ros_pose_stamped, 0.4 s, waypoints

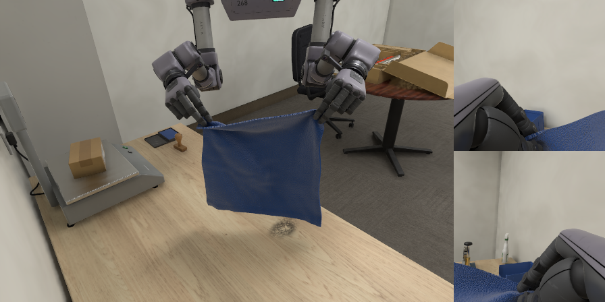R 580 -135 346, 38 60 -70, 89 -3 46, 2, tips 13 38 125, 21 52 126, 5 57 124, -12 43 56, -28 40 51. L 580 130 347, 38 -58 -72, -89 -3 -45, 0, tips 15 -37 126, 21 -51 126, 5 -49 125, -12 -43 55, -28 -40 51. Base. Camera 1243 3 649, -85 -12 -51, -10 99 -7
right_pose: {position: {x: 0.5800, y: -0.1348, z: 0.3462}, orientation: {x: -0.610, y: -0.692, z: -0.381, w: 0.059}}
right_gripper: {position: 0.0018}
right_thumb: {thumb_x: 0.0132, thumb_y: 0.0381, thumb_z: 0.1248}
right_index: {index_x: 0.0209, index_y: 0.0525, index_z: 0.1263}
right_middle: {middle_x: 0.0050, middle_y: 0.0573, middle_z: 0.1241}
right_ring: {ring_x: -0.0118, ring_y: 0.0432, ring_z: 0.0557}
right_little: {little_x: -0.0277, little_y: 0.0400, little_z: 0.0510}
left_pose: {position: {x: 0.5802, y: 0.1302, z: 0.3467}, orientation: {x: 0.614, y: -0.695, z: 0.370, w: 0.055}}
left_gripper: {position: 0.0000}
left_thumb: {thumb_x: 0.0151, thumb_y: -0.0367, thumb_z: 0.1256}
left_index: {index_x: 0.0207, index_y: -0.0511, index_z: 0.1258}
left_middle: {middle_x: 0.0050, middle_y: -0.0487, middle_z: 0.1253}
left_ring: {ring_x: -0.0118, ring_y: -0.0428, ring_z: 0.0553}
left_little: {little_x: -0.0277, little_y: -0.0400, little_z: 0.0509}
base: {forward: 0.0000, left: 0.0000, turn_left: 0.000}

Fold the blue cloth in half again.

right_pose: {position: {x: 0.5809, y: -0.1340, z: 0.3462}, orientation: {x: -0.610, y: -0.692, z: -0.381, w: 0.059}}
right_gripper: {position: 0.0000}
right_thumb: {thumb_x: 0.0164, thumb_y: 0.0532, thumb_z: 0.1198}
right_index: {index_x: 0.0199, index_y: 0.0416, index_z: 0.1221}
right_middle: {middle_x: 0.0050, middle_y: 0.0550, middle_z: 0.1226}
left_pose: {position: {x: 0.5804, y: 0.1310, z: 0.3479}, orientation: {x: 0.613, y: -0.696, z: 0.372, w: 0.051}}
left_thumb: {thumb_x: 0.0168, thumb_y: -0.0560, thumb_z: 0.1187}
left_index: {index_x: 0.0198, index_y: -0.0402, index_z: 0.1220}
left_middle: {middle_x: 0.0050, middle_y: -0.0428, middle_z: 0.1214}
left_ring: {ring_x: -0.0116, ring_y: -0.0422, ring_z: 0.0559}
left_little: {little_x: -0.0274, little_y: -0.0396, little_z: 0.0511}
base: {forward: 0.0317, left: 0.1239, turn_left: -0.248}
